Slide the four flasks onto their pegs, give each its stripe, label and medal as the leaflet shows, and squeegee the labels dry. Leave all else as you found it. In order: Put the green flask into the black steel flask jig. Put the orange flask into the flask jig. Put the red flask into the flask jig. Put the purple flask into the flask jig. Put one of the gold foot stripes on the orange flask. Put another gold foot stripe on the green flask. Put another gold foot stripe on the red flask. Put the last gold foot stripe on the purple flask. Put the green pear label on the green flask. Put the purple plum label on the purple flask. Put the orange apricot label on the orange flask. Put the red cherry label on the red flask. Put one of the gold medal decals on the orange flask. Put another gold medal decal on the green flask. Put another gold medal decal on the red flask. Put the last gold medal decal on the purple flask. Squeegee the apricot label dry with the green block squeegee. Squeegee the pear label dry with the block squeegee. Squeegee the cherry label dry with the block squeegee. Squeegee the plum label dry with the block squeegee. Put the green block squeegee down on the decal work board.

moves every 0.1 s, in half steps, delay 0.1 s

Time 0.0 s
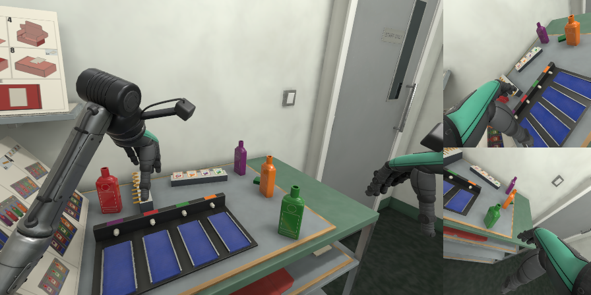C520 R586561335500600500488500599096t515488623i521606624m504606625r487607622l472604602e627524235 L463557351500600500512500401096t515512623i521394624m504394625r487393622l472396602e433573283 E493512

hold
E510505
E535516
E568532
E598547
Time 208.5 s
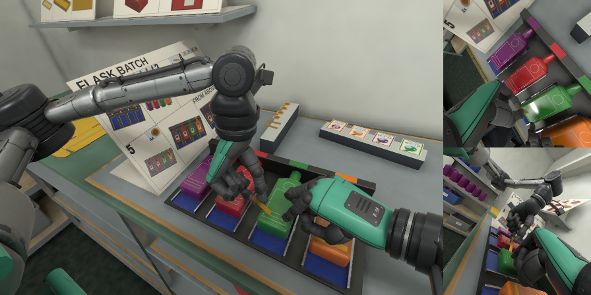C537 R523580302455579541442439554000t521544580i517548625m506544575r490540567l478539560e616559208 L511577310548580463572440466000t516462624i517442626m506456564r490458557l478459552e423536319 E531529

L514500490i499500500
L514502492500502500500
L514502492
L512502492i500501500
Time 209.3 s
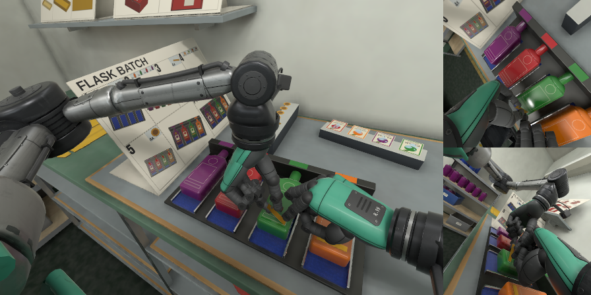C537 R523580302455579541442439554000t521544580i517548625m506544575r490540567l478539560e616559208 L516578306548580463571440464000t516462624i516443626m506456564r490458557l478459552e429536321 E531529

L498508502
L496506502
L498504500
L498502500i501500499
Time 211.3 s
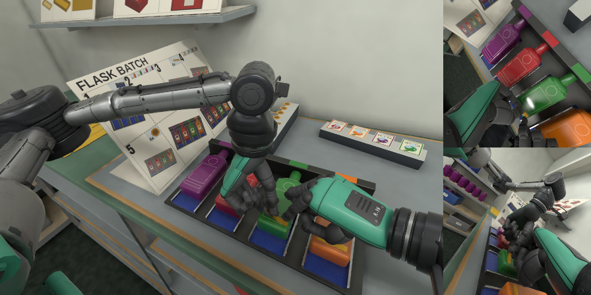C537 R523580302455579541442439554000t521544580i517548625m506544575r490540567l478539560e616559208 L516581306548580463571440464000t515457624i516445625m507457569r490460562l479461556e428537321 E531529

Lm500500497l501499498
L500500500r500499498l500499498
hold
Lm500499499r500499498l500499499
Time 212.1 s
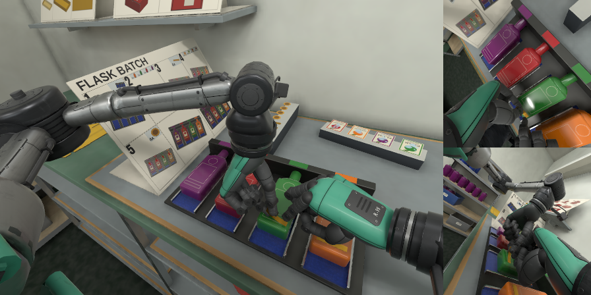C537 R523580302455579542442439554000t521544580i517548625m506544575r490540567l478539560e616559208 L515581307548580463571440464000t515457624i516445625m507455565r490458557l479459552e428537321 E531529

R500510498
R500510498502502502500
R500508498
R500506500500500500500
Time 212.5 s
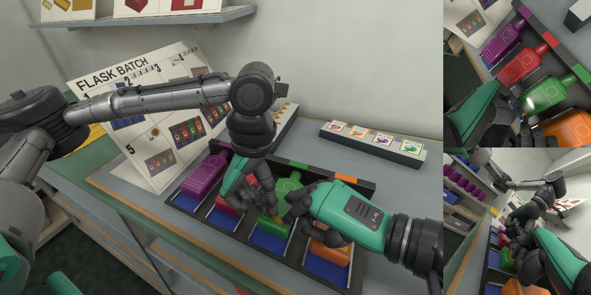C537 R523582302455578542443438554000t521544580i517548625m506544575r490540567l478539560e616560207 L515581307548580463571440464000t515457624i516445625m507455565r490458557l479459552e428537321 E531529

hold
hold
hold
R498500500
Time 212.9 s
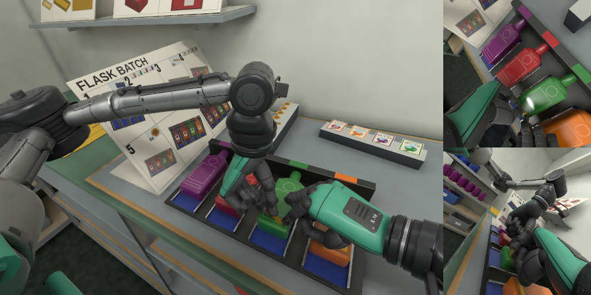C537 R523583302455579542443438554000t521544580i517548625m506544575r490540567l478539560e616561207 L515581307548580463571440464000t515457624i516445625m507455565r490458557l479459552e428537321 E531529

R498504500
R498506502
R498506502
R500508502i500499500
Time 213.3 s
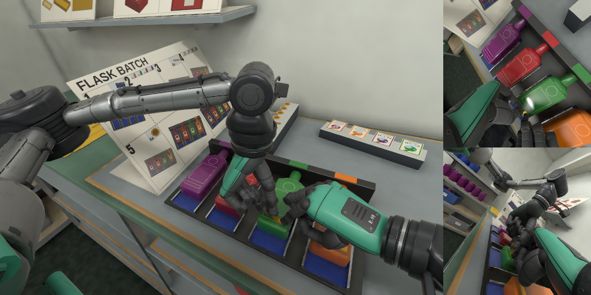C537 R523584302454578542443438554000t521544580i517548625m506544575r490540567l478539560e616561208 L515581307548580463571440464000t515457624i516445625m507455565r490458557l479459552e428537321 E531529

hold
hold
hold
Lt500497499i500502499
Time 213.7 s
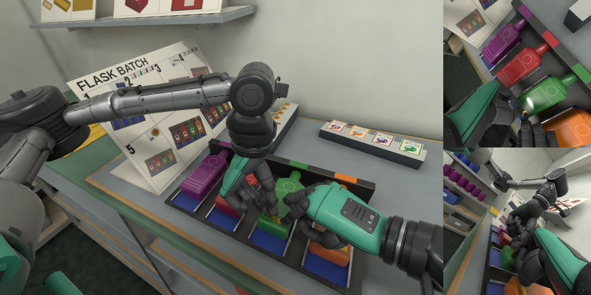C537 R523584302454578542443438554000t521544580i517548625m506544575r490540567l478539560e616561208 L515581307548580463571440464000t515457624i516445625m507455565r490458557l479459552e428537321 E531529

Lt500501500i500501500
Li500499500
Lt500502500i500498500
Lt500502500i500497500
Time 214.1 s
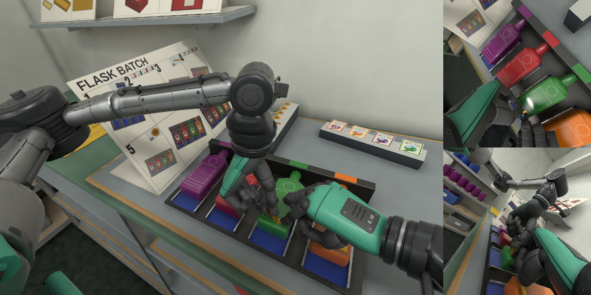C537 R523584302454578542443438554000t521544580i517548625m506544575r490540567l478539560e616561208 L515581307548580463571440464000t515458624i516444625m507455565r490458557l479459552e428537321 E531529

Lt500502500
Ri500499500 Lt500502500i499498500
Ri500498499
L498500500
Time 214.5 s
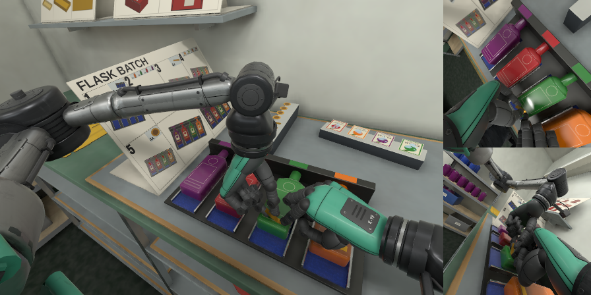C537 R523584302454578542443438554000t521544580i517549625m506544575r490540567l478539560e616561208 L516581307548580463571440464000t515460624i516442625m507455565r490458557l479459552e428537321 E531529

Li500499500
L496498502
Ri501496499
L496496504
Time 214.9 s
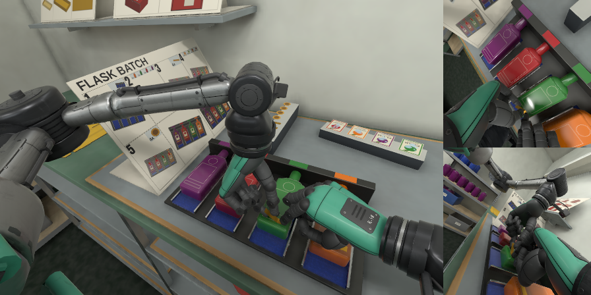C537 R523584302454578542443438554000t521544580i517549625m506544575r490540567l478539560e616561208 L515581307548579463571440464000t515461624i516441625m507455565r490458557l479459552e428537321 E531529

Ri501496499
Lt500501500r500500501
Ri500497499 L498500502i500501500
hold
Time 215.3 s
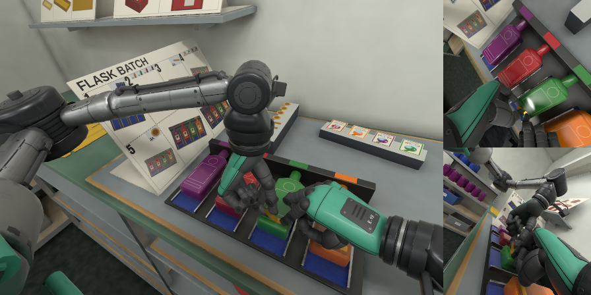C537 R523584302454578542443438554000t521544580i518548625m506544575r490540567l478539560e616561208 L515581307548580463571440464000t515461624i516441625m507455565r490458558l479459552e427537321 E531529

R500506500 Lt500503500m500501503r500500502l500501502
Lm500501505r500500503l500502503
Lr500500502
Lr500500502l500500502
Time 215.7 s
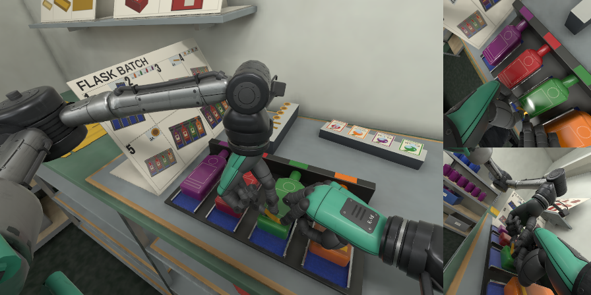C537 R523584302454578542443438554000t521544580i517548625m506544575r490540567l478539560e616561208 L514581307548580463571440464000t515464624i516441625m507457568r490458560l479460555e427537321 E531529

Ri500497499 Lr500501501l500500501
Lr500501501
L500498502
Ri500496499
hold
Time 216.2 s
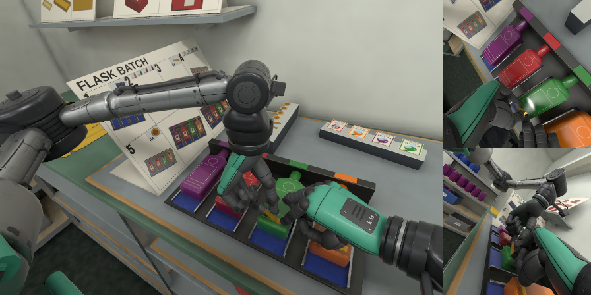C537 R523584302454578542443438554000t521544580i517548625m506544575r490540567l478539560e616561208 L514581307548580463571440464000t515464624i516442625m507456570r490459562l478460556e427537321 E531529

L498500500
Lm500500502r500500502l501500501
L496500502t500501501l500500502
L496500504m499500502r500500502l501501502
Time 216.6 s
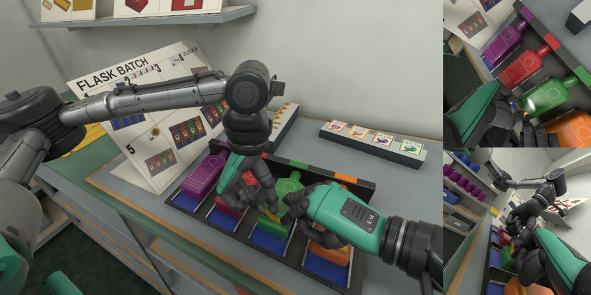C537 R523584302454578542443438554000t521544580i517548625m506544575r490540567l478539560e616561208 L514581307548580463571440464000t515464624i516442625m507457571r490459563l479460556e427537321 E531529

L494500504m499500502r500500502l500500502
Ri501495498 L494500504m500500502r500500502
L494500502i500500501m500500502l500500501
L496500502
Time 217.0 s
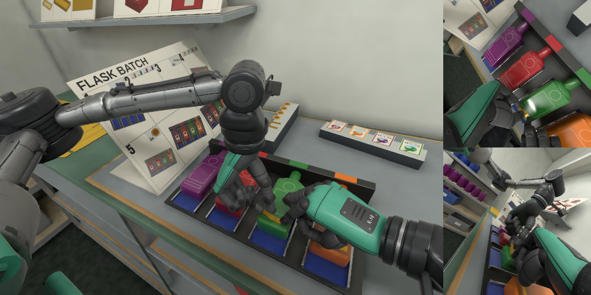C537 R523584302454578542443438554000t521544580i517548625m506544575r490540567l478539560e616561208 L513581308548579463571440464001t515465625i516442625m506457573r490459565l479461559e425537320 E531529

Ri501496499 L496500504
Ri500496499
L498500502
Ri501495498
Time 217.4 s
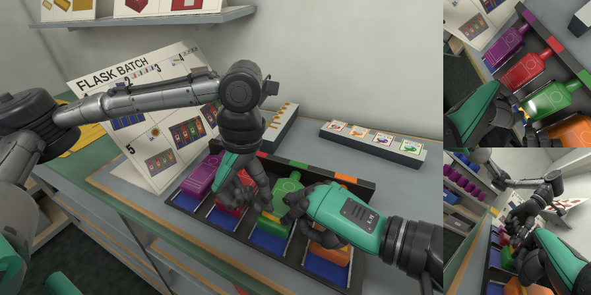C537 R523584302454578542443438554000t521544580i517548625m506544575r490540567l478539560e616561208 L512581309548580463571440464001t515465625i516441626m506457574r490459566l479461559e424538320 E531529

hold
hold
hold
R502506498500502500500
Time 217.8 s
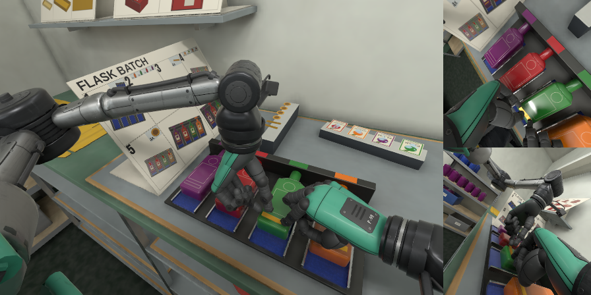C537 R523584302454578542443438554000t521544580i518547624m506544575r490540567l478539560e616561208 L512581309548580463571440464001t515465625i516442626m506457574r490459566l479461559e424538320 E531529

hold
R502506498498504498500
R500506500498504498500i500497499
R500506500500504500500
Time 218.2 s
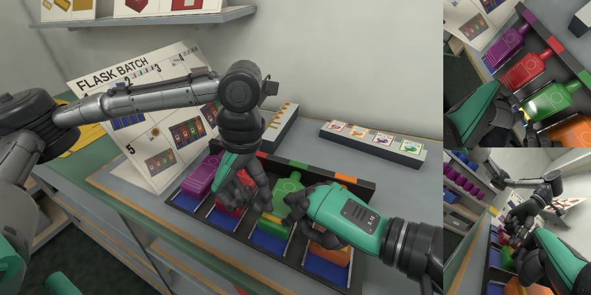C537 R523584302455578543444438555000t521544580i518546624m506544575r490540567l478539560e616562207 L512581309548580463571440464001t515465625i516442626m506457574r490459566l479461559e424538320 E531529

R502506498500504500500i500498499
Ri500499499
R502506500498502498500
Ri500498499
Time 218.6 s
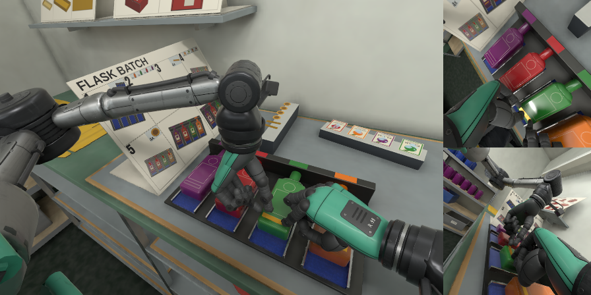C537 R523584302456578544445437556000t521544580i517547624m506544575r490540567l478539560e615564206 L512581309548580463571440464001t515465625i516442626m506457574r490459566l479461559e424538320 E532529

R502506500500502500500
hold
hold
L498488506t500502500i499498500
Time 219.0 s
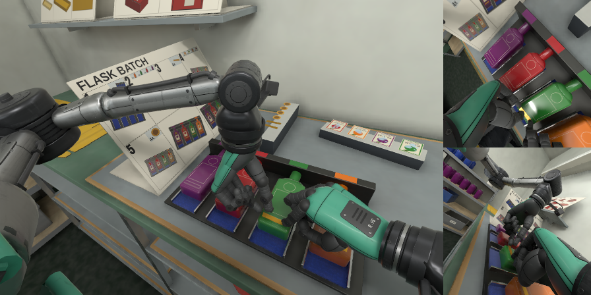C537 R523584302456578545446437556000t521544580i517547624m506544575r490540567l478539560e615565206 L512581309548580463571440464001t515465625i516442626m506457574r490459566l479461559e424538320 E531529

L496478512t500504500i499496500
L493472522500502498500e492484496
L495472530500502496500
R500502502i500499500 L497480544498502494500
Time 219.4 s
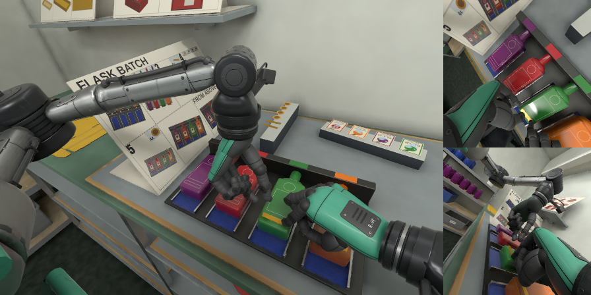C537 R523584302456578545446437556000t521544580i517547624m506544575r490540567l478539560e615565206 L511576312549579463570439463006t515468625i515439626m506456574r490459566l479461559e423536319 E531529

R500498502 L497490554498504494500
R494494506i499501500 L496498560498504492500
R486492510 L494500560498504490500
R480498511 L494500560498504490500
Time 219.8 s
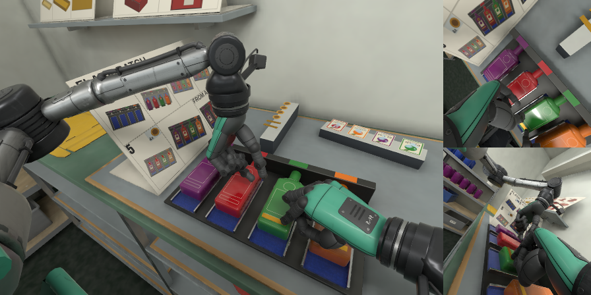C537 R522583303457578545446438557000t521544580i518546624m506544575r490540567l478539560e614566207 L511574324552576460566435463007t515469625i515438626m506456574r490459566l479461559e421535318 E531529

R482504510i500502501 L494500560498502492500
R490506506i500502501 L495500558498502492500
R496508502 L497498558498504492500
R498508500i499502501 L497496558498504492500
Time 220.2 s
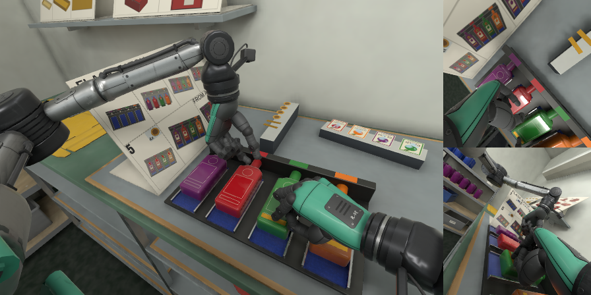C537 R519583304457578545446438556000t521544580i518547624m506544575r490540567l478539560e612569210 L510574337556571457561430462007t515469625i515438626m506456574r490459566l479461559e420537318 E531529

R500508500 L497498558498504490500
L496500560498504490500
L496502560498502492500
R500502502 L498504560498502492500e520496509
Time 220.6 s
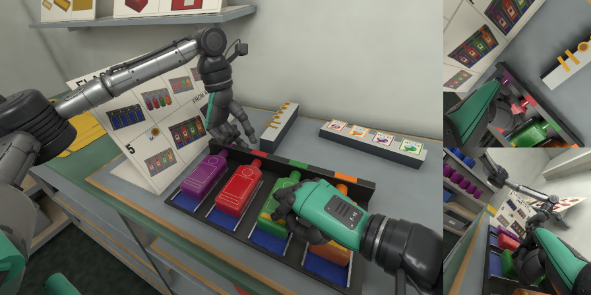C537 R519584304457578545446437556000t521544580i517548625m506544575r490540567l478539560e612569210 L509573350559566453554425462007t515469625i515438626m506456574r490459566l479461559e423538319 E531529

R498496502 L505506558498502492500
R492494506 L509510556498502494500
R486496510 L513516554498502494500
R484498510 L517518552500502494500
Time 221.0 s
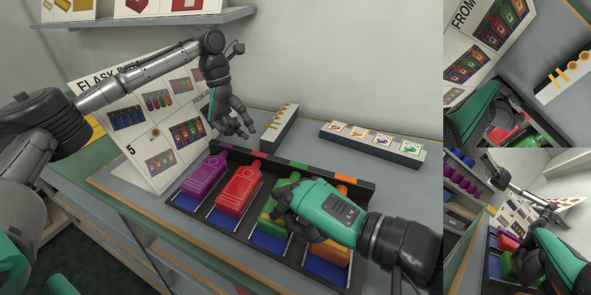C537 R518583305457578545446438556000t521544580i517547624m506544575r490540567l478539560e612569211 L511575362561562450550422463007t515469625i515438626m506456574r490459566l479461559e429538321 E531529

R486502506i500501500 L519520548500502496500
R492506502 L521520547500500496500
R498508500 L523518547500500496500
L523516545
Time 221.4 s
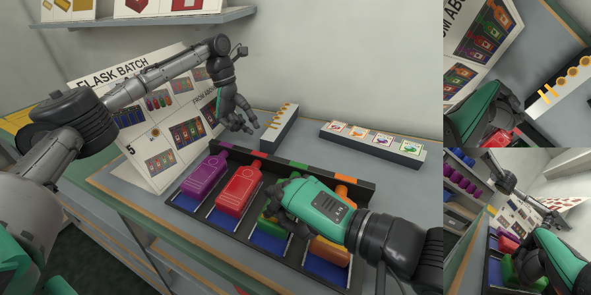C537 R515584307457578545446438556000t521544580i518546624m506544575r490540567l478539560e610572214 L515579373562559449546419463007t515469625i515438626m506456574r490459566l479461559e439540324 E531529

R500506500 L523514543
L523510537
L521506531
R500506500 L517506524
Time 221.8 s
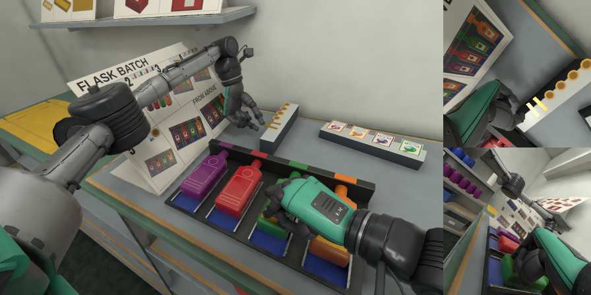C537 R515584307457578545446437556000t521544580i518546624m506544575r490540567l478539560e610572214 L520582381563559449545419463007t515469625i515438626m506456574r490459566l479461559e453540325 E531529

R500506502 L512506518
R500502502 L506502510
R500496502
R502490498 L500500502500500498500
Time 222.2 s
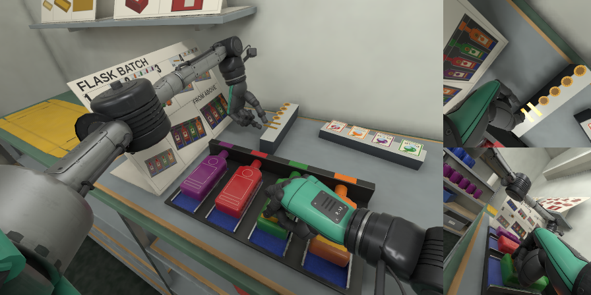C537 R515584307457578545446438556000t521544580i518546624m506544575r490540567l478539560e610572214 L523583385563559449545419463007t515469625i515438626m506456574r490459566l479461559e462539325 E532529

R504482494
R506480494i500501501
R508480494i500501500
R506486494i500502501
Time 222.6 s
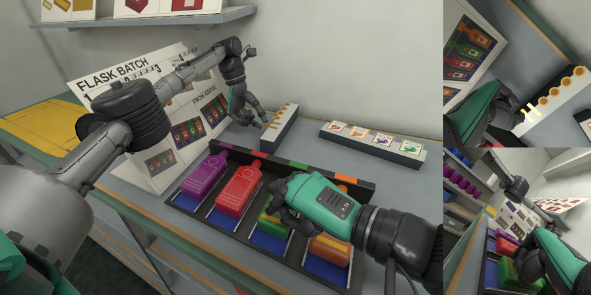C537 R516580306457578545446438557000t521544580i518546624m506544575r490540567l478539560e611570214 L523583385563558449545419463007t515469625i515438626m506456574r490459566l479461559e463539325 E531529

R504492496
R502496500i499500500
R502498500i499500500
hold
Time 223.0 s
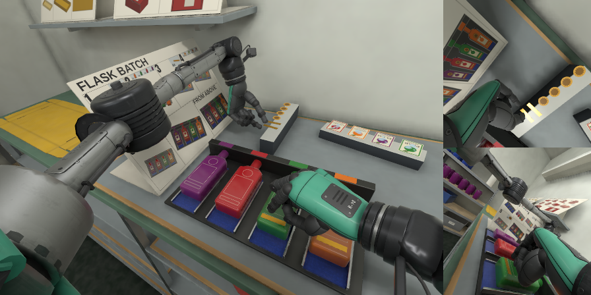C537 R517579305457578545446438557000t521544580i517547624m506544575r490540567l478539560e612569213 L523583385563558449545419463007t515469625i515438626m506456574r490459566l479461559e463539325 E531529

hold
L502498498
L504498498
L506500496
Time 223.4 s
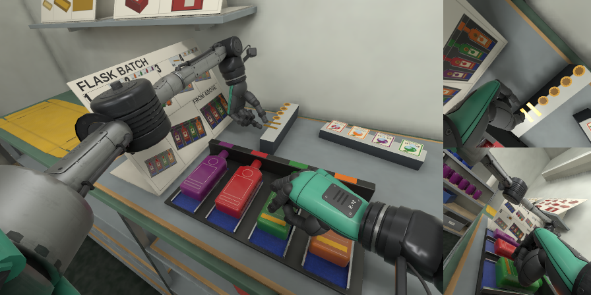C537 R518579305457578545446438556000t521544580i517548625m506544575r490540567l478539560e612568213 L523583385563558449545419463007t515469625i515438626m506456574r490459566l479461559e463539325 E531529

L508500494
L506500496
L508498496
L508498496
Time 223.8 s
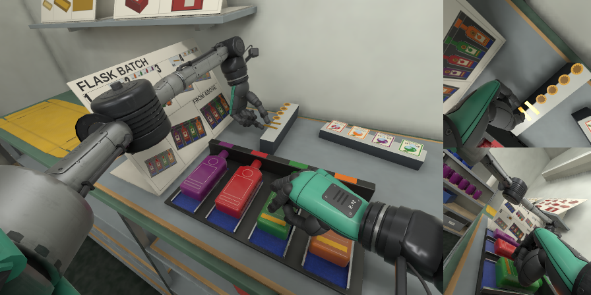C537 R518579305457578545446438556000t521544580i517548625m506544575r490540567l478539560e612568213 L524583384563558449545419463007t515469625i515438626m506456574r490459566l479461559e462539325 E531529

L506498496
L504500496
L502500496
hold
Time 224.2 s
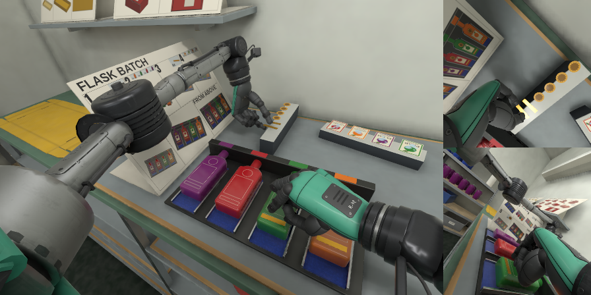C537 R518579305457578545446438556000t521544580i517548625m506544575r490540567l478539560e612568213 L526583383563558449545419463007t515469625i515438626m506456574r490459566l479461559e463539324 E531529

hold
Lt500495500i500504500
Lt500493500i501507500
hold
Lt500494500i501507500
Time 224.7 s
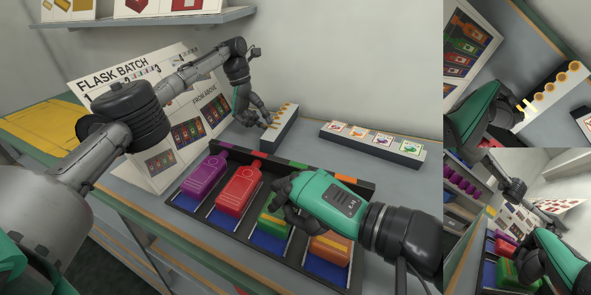C537 R518579305457578545446438556000t521544580i517548625m506544575r490540567l478539560e612568213 L526583383563558449545419463002t515465625i516441626m506456574r490459566l479461559e462539325 E531529

Lt500494499i501506499
hold
Lt501495498i501506498m500500499
Lt501492497i501509497m500500497r500500497l500500497
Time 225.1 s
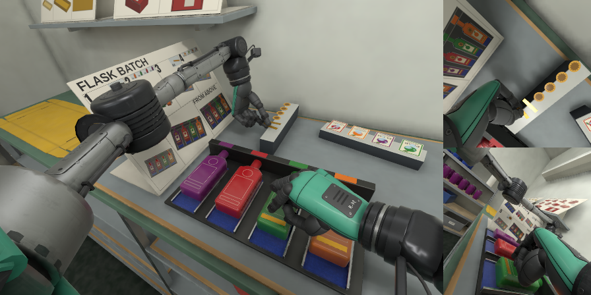C537 R518579305457578545446438556000t521544580i517548625m506544575r490540567l478539560e612568213 L526583383563558449545419463000t515460625i517447626m506456574r490459566l479461559e462539325 E531529

hold
Lm500500497r500500497l501500497
L498494500498500496500i501507498m500500497r500500497l501499498
L496486500494500492500m500500497l501499498
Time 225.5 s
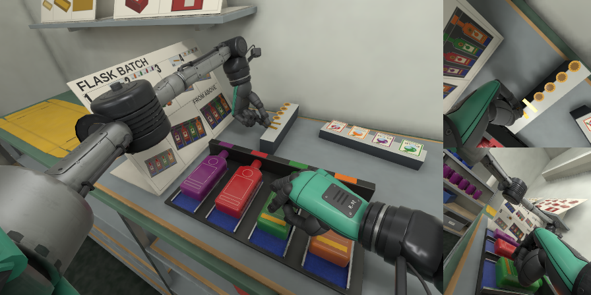C537 R518579305457578545446438556000t521544580i517548625m506544575r490540567l478539560e612568213 L526583383563558449545419463000t515460624i517448626m506456571r490459563l479461556e462539325 E531529

L494480498492500490500m500500497r500500497l500500498
L492476490492498492500m500500497r500500497l500500498
L485474476496498498500e440496504
L481474462502498504500m500499497r500499498l500499499e418496502
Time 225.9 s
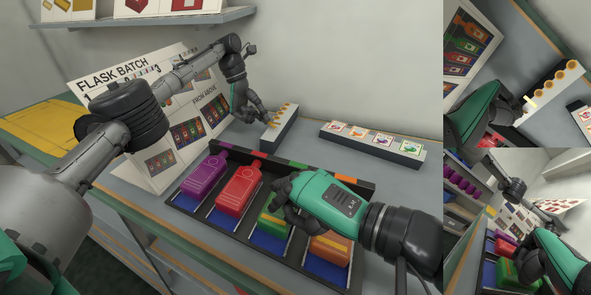C537 R517579305457578545446438556000t521544580i517548625m506544575r490540567l478539560e612568213 L525579382567552446540414467000t515460624i517449626m506456567r490460560l479460554e460539325 E531529

L477478451504498506500e418498496
L477478449504498506500
L477488447504496508500
L479494447504496508500
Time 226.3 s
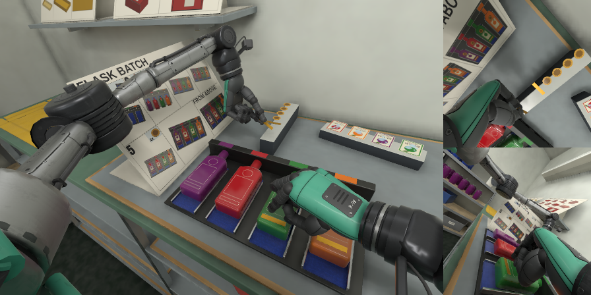C537 R518579306457578545446438556000t521544580i517548625m506544575r490540567l478539560e612568213 L520574373566555449544417466000t515460624i517449626m506455564r490459558l479459553e444538325 E531529

L481494448504498508500
L479494445504498508500
L477494445504498508500
L477494445504498508500
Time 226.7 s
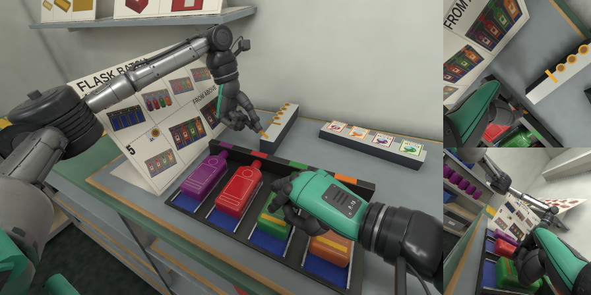C537 R518579305457578545446438557000t521544580i517548625m506544575r490540567l478539560e612568213 L516573361564561453550421464000t515460624i517449626m506455564r490459558l479459553e431538322 E531529

L477496445504498508500
L477496445504498508500
L479496445504498508500
L481496446504498508500
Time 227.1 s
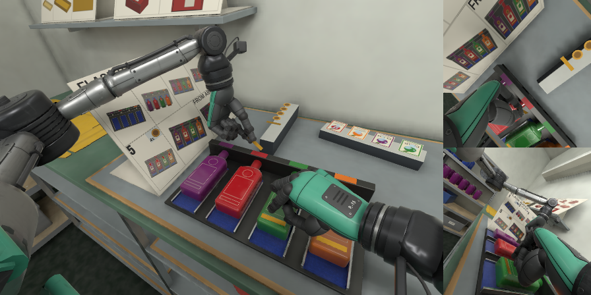C537 R518579305457578545446438556000t521544580i517548625m506544575r490540567l478539560e612568213 L510573350561567457555425462000t515460624i517449626m506455564r490459558l479459553e423538319 E531529

L481496446504498508500e470490485
L479494447504496508500
R500498500 L477494447504496508500
L479492447506498506500
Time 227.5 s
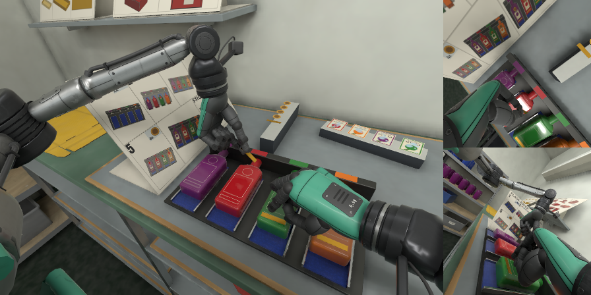C537 R517578305457578545446438557000t521544580i517548625m506544575r490540567l478539560e612568213 L505571338558572462560430461000t515460624i517449626m506455564r490459558l479459553e416536315 E532529

L479494447504498508500
L479498449504498508500
L483506456504498506500
L483512460502498506500
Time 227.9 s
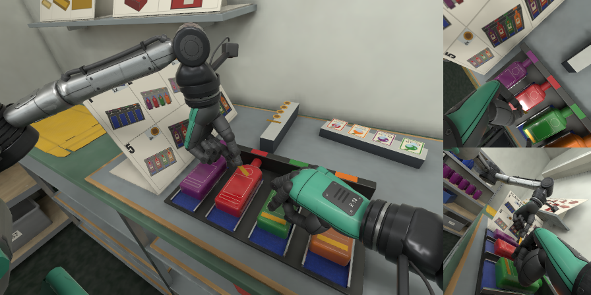C537 R517578305457578545446438556000t521544580i517548625m506544575r490540567l478539560e612568213 L501570327555576466565435460000t515460624i517449626m506455564r490459558l479459553e411535312 E531529

L485514468502498506500
L487514474
L489514480500500504500
L492512486
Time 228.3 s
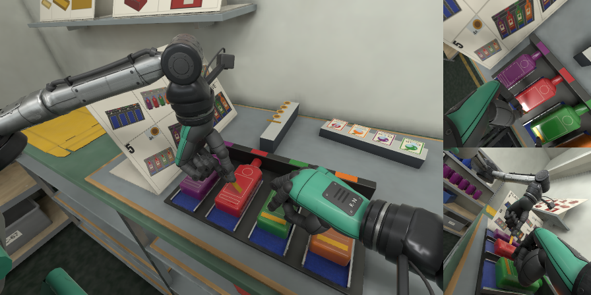C537 R517578305457578545446438556000t521544580i517548625m506544575r490540567l478539560e612568213 L497573320553579469568439459000t515460624i517449626m506455564r490459558l479459553e407536310 E531529

L496506494500500502500
L500502498
hold
hold
